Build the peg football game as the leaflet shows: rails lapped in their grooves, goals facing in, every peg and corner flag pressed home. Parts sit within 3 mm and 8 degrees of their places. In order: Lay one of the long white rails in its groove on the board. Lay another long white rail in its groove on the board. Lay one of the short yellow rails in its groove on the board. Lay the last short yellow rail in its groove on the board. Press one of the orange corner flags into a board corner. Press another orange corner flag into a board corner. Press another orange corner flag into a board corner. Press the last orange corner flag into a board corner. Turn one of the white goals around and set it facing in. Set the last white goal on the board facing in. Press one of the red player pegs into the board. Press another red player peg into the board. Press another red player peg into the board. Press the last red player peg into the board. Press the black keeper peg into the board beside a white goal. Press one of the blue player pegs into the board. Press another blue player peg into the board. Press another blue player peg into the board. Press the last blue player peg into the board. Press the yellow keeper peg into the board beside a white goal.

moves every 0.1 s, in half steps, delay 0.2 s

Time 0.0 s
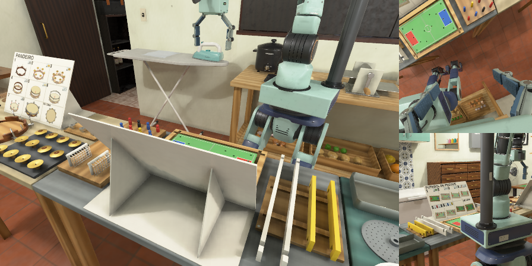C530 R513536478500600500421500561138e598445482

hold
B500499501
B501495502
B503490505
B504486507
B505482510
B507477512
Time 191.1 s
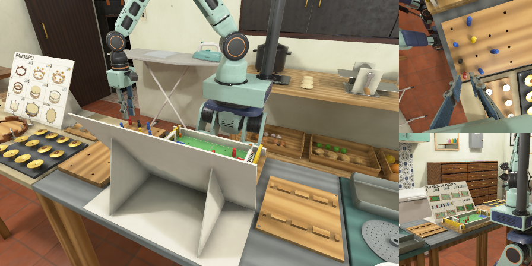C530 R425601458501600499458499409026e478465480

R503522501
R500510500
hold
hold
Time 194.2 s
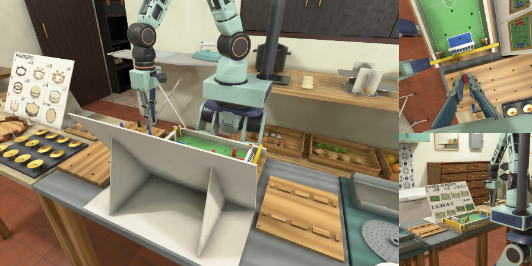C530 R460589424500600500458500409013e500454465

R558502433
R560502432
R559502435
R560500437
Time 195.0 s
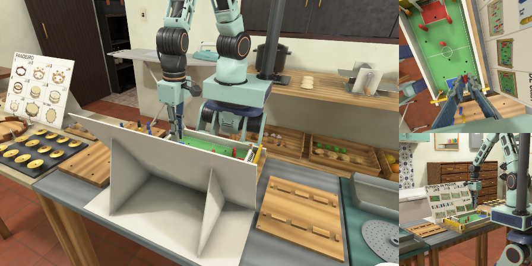C530 R486590396500600500458500409013e505457450

R506546494
R502534499
R499520503
hold
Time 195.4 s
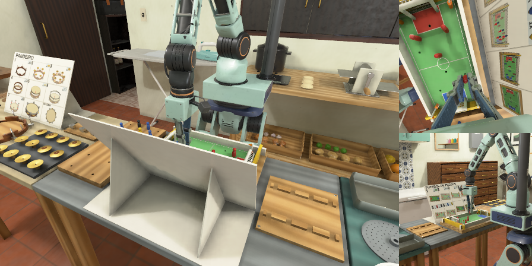C530 R489601392500600500458500409013e502462444

hold
hold
hold
hold
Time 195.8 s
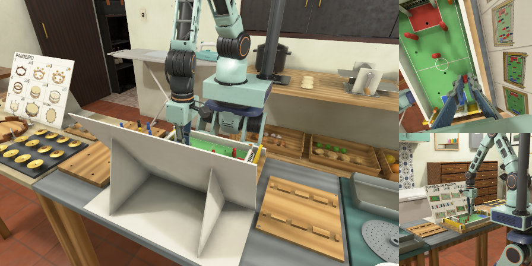C530 R489602393500600499458499409013e502462443

R498502501
R498504504
hold
hold
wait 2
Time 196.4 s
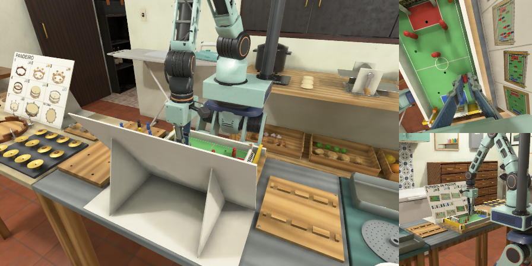C530 R488603393500600499458499409013e502462443

R501500497
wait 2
R501502502
hold
R500504500
R499504498
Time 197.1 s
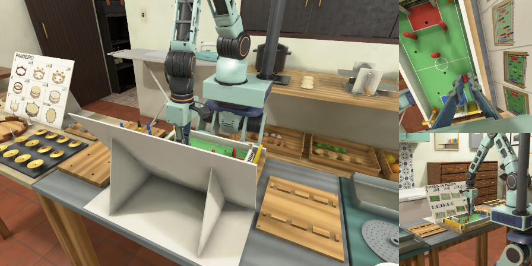C530 R489603393500600499458499409013e502462443

hold
R498504501
R499504503
R499504503
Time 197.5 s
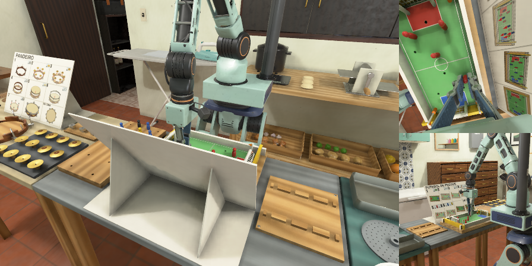C530 R489603393500600499458500409013e502463442

R500504500
hold
hold
hold
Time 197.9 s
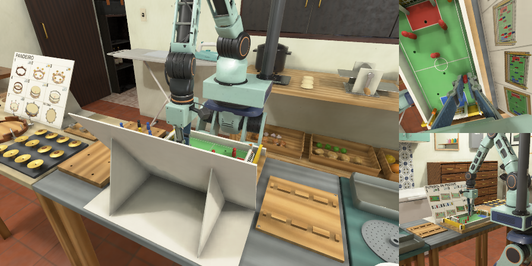C530 R489604393500600499458499409013e502463442

R498504501
R498506501
R498508501
R498508501
R500508500
R500510500
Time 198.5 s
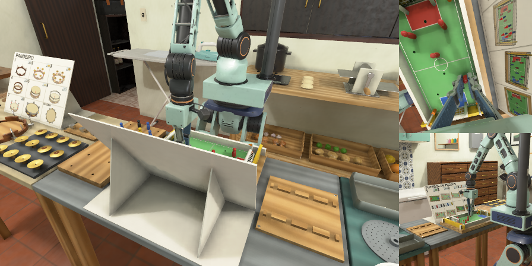C530 R489604393500600499458499409013e501463442

hold
R500510500
R501512502
R499514503
R499512503
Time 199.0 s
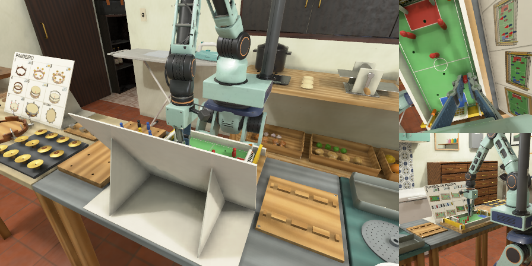C530 R489605393500600499458499409013e501463442

R498510501
hold
R500510500
hold
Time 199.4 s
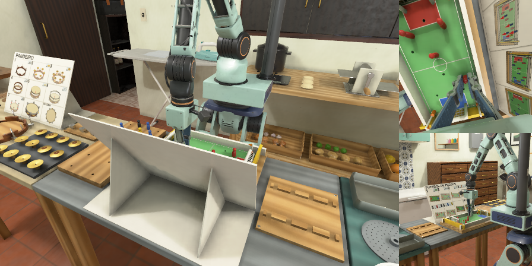C530 R488606393500600499458499409013e501464441

hold
R500506500
R500502500500500500514
R500502500500500500509
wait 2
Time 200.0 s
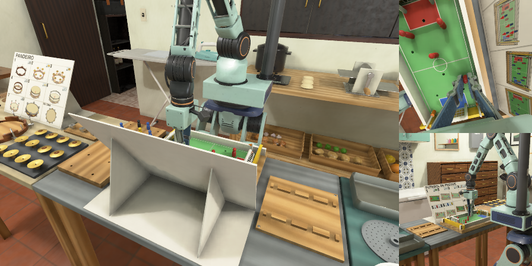C530 R488606393500600499458499409020e501464441

hold
hold
R500492500
R500480500
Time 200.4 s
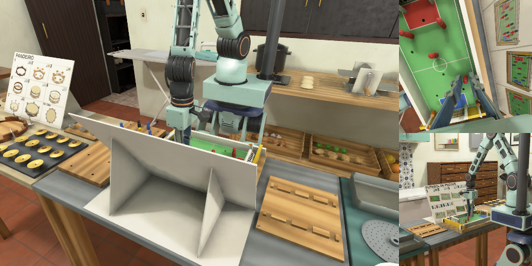C530 R488606393500600499458499409022e501464441

R500464500
R497450502
R488444514
R476444530
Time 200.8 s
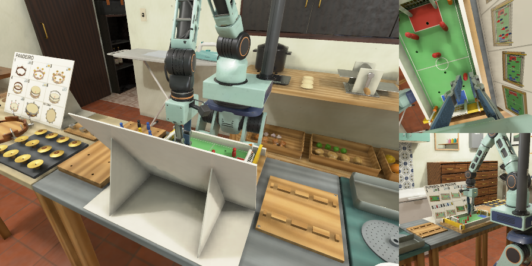C530 R488598393500600499458499409022e503460446

R460468549
R447494559502500499504
R442506567
R439502571
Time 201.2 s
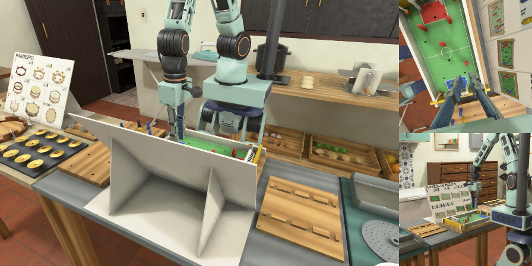C530 R480591402500600499458499409022e504456455

R440500572
R439500571
R438502569
R438504569
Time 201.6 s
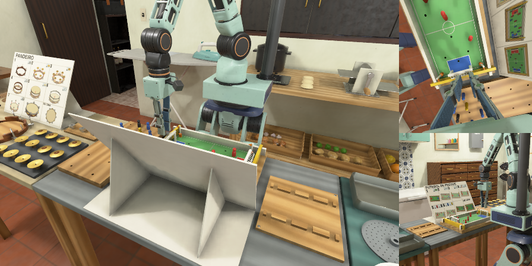C530 R467591417501600499458499409026e500455463

R442504567
R443502569
R443500569
R442498567
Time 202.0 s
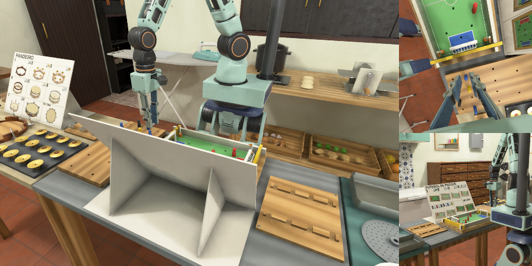C530 R454592432501600499458500409026e495455470

R442500567
R447506568
R456524559
R466544541
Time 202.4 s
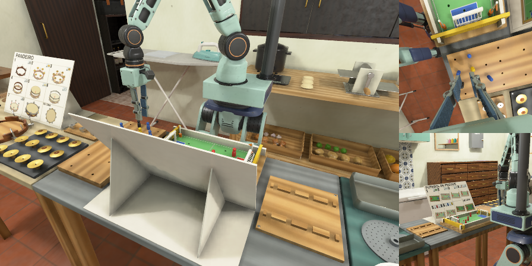C530 R441592447501600499458500409026e490457476

R480556521
R494554506e468526484
R501542502
R502526499
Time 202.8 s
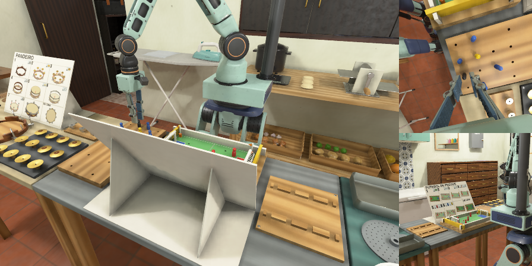C530 R436603452501600499458500409026e482463476

R501512502
hold
R500500500
hold
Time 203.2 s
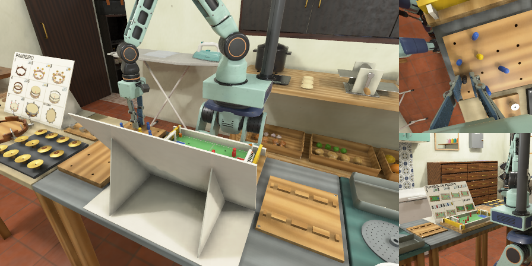C530 R436607453500600500458500409026e480464475

R500498500500500500495
R502498503
R501496506
hold
hold
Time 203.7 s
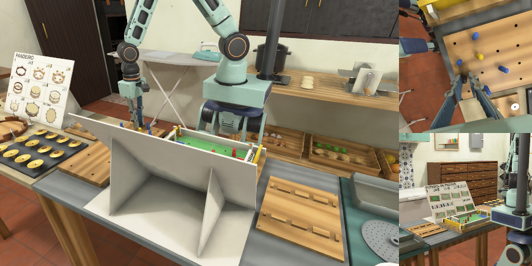C530 R437606453500600500458500409021e480464476

hold
R500500500500500500479
hold
hold
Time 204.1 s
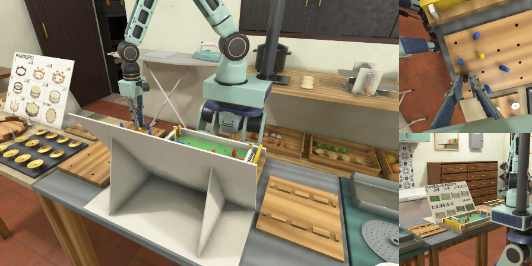C530 R436606453500600500458500409019e480464476

hold
hold
hold
hold
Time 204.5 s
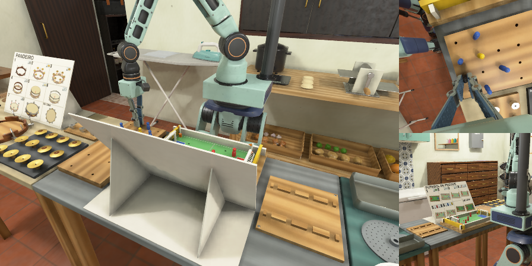C530 R437606453500600500458500409013e480464476

hold
R498494501
R498488501
R498476501
R498464501
R501448502
R504438500
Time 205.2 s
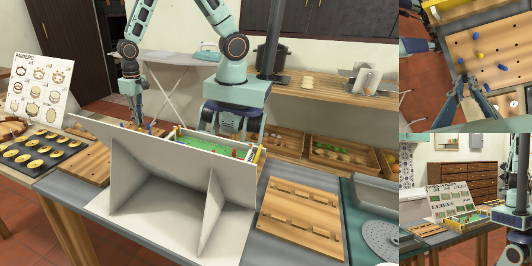C530 R436602454500600500458500409013e483461477

R521442485
R540458469
R558480457
R569498452
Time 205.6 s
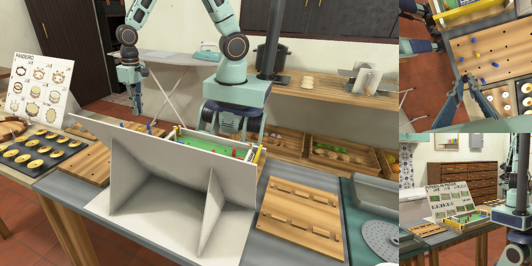C530 R439590452500600499458499409013e494455478

R573502450
R575498451
R573496450
R572500448
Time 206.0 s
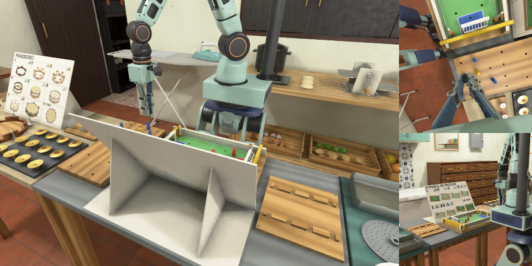C530 R454589441500600500458500409013e502452474

R572502448
R575502446
R577502445
R573502447
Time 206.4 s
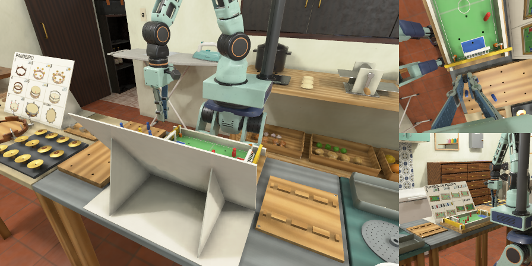C530 R470589431500600500458500409013e508450470

R573500450
R572498453
R574500452
R572500453
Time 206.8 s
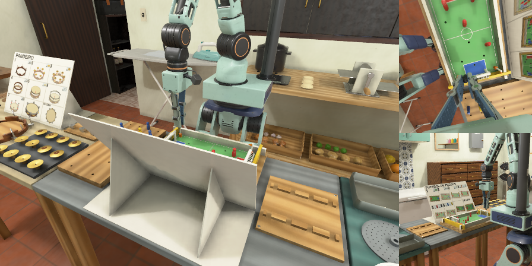C530 R487589419500600500458500409013e513449466

R573500450
R573498447
R573498447
R575500446
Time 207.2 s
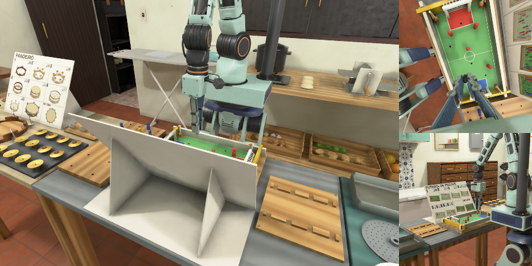C530 R503589409500600500458500409013e516450461

R574500449
R574498449
R569502448
R563510449
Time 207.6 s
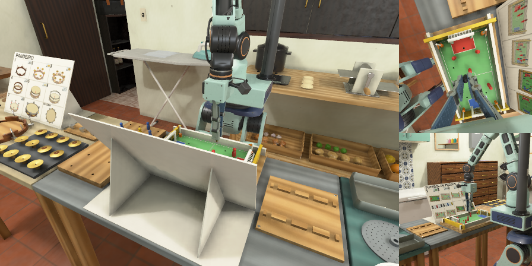C530 R520588398500600500458500409013e520452453

R548530463
R525548479
R507552491
R499544498
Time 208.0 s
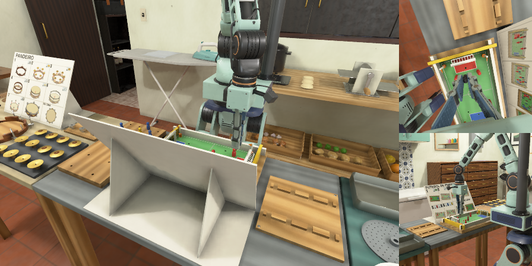C530 R532593389500600500458500409013e521457443

R498530501
R500518500
hold
hold
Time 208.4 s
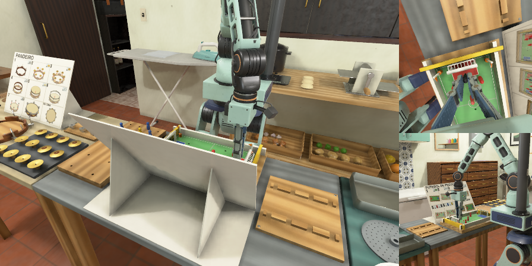C530 R532601388500600500458500409013e520460437

hold
R498502501
R501504502
R501504502
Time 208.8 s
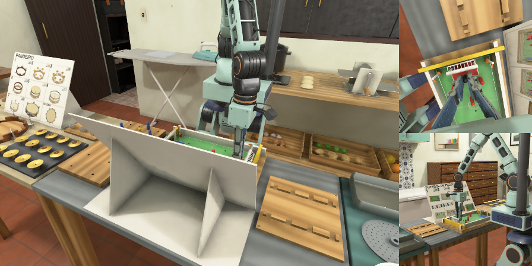C530 R532602388500600500458500409013e520460437

R500502500
hold
hold
R500502500
hold
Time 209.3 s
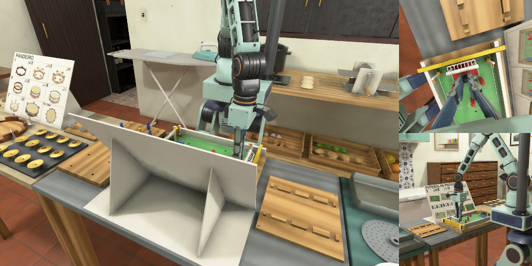C530 R532602388500600500458500409013e520460437

R500502500
hold
R499502498
hold
R500504500
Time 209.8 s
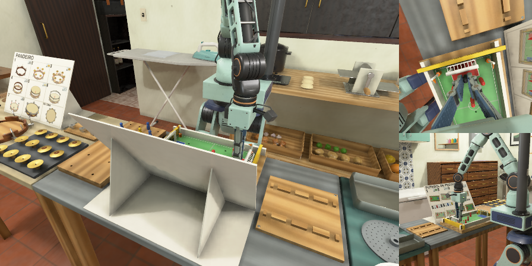C530 R532603388500600500458500409013e520461436

hold
R500504500
R500504500
hold
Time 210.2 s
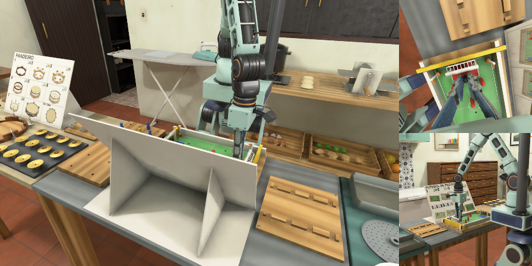C530 R532603388500600500458500409013e520461436

R500504500
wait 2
R500504500
R500506500
R500508500
hold
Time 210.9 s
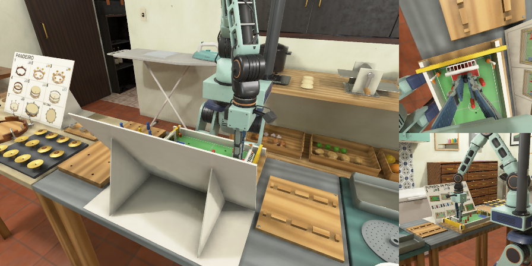C530 R532604388500600500458500409013e520461436

R500508500
R498510501
R497510499
R497512499
hold
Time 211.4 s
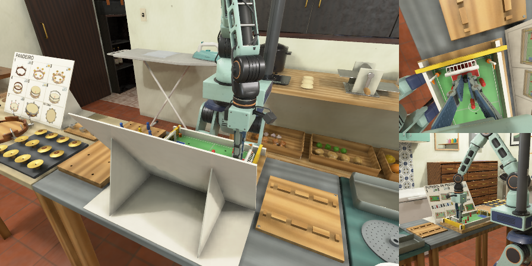C530 R532604388500600499458500409013e520461435

R500510500
R500510500
R501510502
R501512502
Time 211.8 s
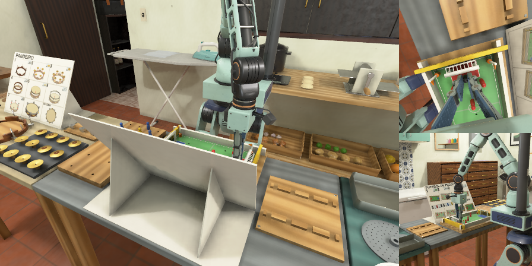C530 R532605388500600499458500409013e520462434

hold
hold
R500508500
R500504500500500500514
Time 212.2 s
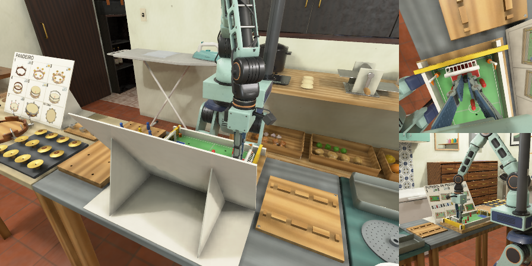C530 R532605388500600499458499409013e520462435

R500502500500500500509
hold
R500500500
hold
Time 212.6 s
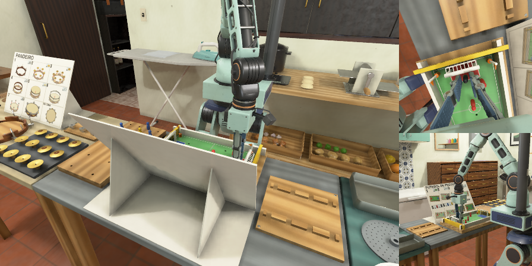C530 R532606388500600499458499409022e520462435

hold
R500492500
R500482500
R500466500
R498454504
